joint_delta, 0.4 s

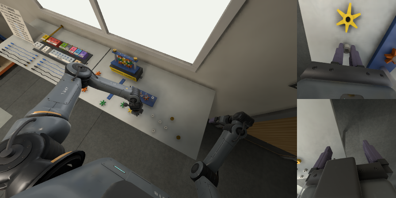R joints 19 5 15 81 -2 -100 -15, 525 -384 101, 0 0 -100, 0 -100 0, 94. L joints 67 39 -113 103 -56 -26 61, 347 194 29, 0 0 -100, 100 1 0, 21. Torso joints 542. Base. Head 28 69. Camera 209 26 850, 32 17 -93, 46 -89 0

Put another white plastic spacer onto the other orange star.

R501500500500500499500500 L581548531519433575488496
